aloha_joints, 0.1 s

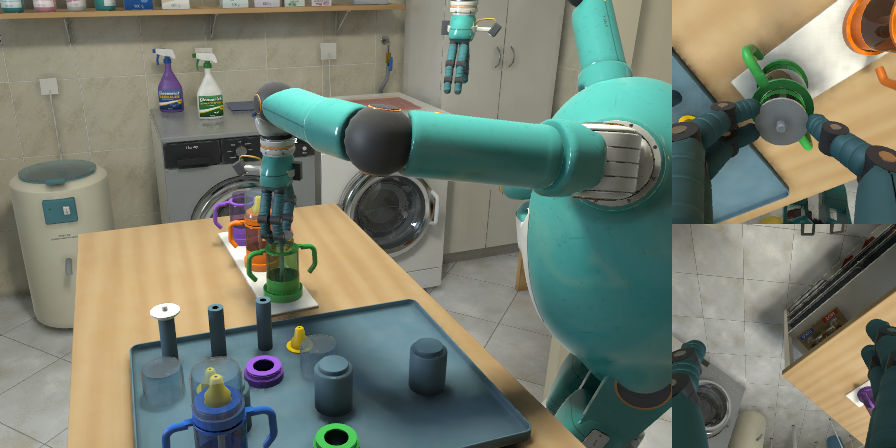R joints 0 136 38 107 138 -92 -51, 336 -284 338, 0 0 -100, 0 100 0, 126, tips 0 -75 146, 12 74 147, -12 74 147. L joints 100 57 -78 79 -81 90 -42, 555 217 135, -1 1 -100, 9 -100 -1, 36, tips 0 27 145, 12 -27 146, -12 -27 146. Torso joints 468. Base. Camera 87 1192 580, 32 -87 -37, -94 -35 0
[1.739, 0.999, -1.354, 1.383, -1.419, 1.567, -0.729, 0.29, 0.000, 0.027, 0.145, 0.012, -0.027, 0.146, -0.012, -0.027, 0.146, 0.000, 2.370, 0.667, 1.867, 2.412, -1.610, -0.892, 1.00, 0.000, -0.075, 0.146, 0.012, 0.074, 0.147, -0.012, 0.074, 0.147, 0.468, 0.000, 0.000, 0.000]

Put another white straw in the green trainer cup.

[1.731, 0.998, -1.356, 1.387, -1.424, 1.559, -0.726, 0.17, 0.000, 0.017, 0.142, 0.012, -0.019, 0.144, -0.012, -0.019, 0.144, 0.001, 2.369, 0.667, 1.867, 2.412, -1.610, -0.891, 1.00, 0.000, -0.075, 0.146, 0.012, 0.074, 0.147, -0.012, 0.074, 0.147, 0.468, 0.000, 0.000, 0.000]
